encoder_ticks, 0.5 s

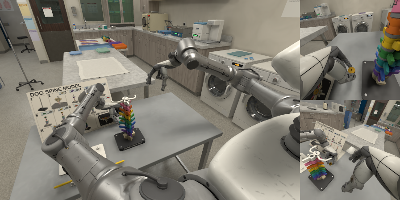R joints 70 48 -44 116 67 -79 69, 648 -46 1060, -9 34 -94, 97 26 0, 87, tips 10 0 134, 26 103 136, 6 104 135, -11 43 71. L joints 65 37 -47 61 107 -75 -26, 727 139 831, -38 -21 -90, -48 88 0, 10, tips 15 -32 134, 16 -69 136, 7 -47 74, -11 -44 65. Torso joints 630. Base. Camera 21 287 1394, 77 -37 -51, -43 -90 0
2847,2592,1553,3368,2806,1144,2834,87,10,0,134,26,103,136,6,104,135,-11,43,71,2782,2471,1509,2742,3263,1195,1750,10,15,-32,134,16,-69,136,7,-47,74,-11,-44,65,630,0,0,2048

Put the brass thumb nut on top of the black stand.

2848,2592,1553,3368,2807,1144,2834,49,14,20,134,26,83,136,6,83,135,-11,43,71,2891,2521,1536,2734,3317,1091,1812,0,15,-36,133,16,-64,135,7,-47,74,-11,-44,66,630,0,0,2048
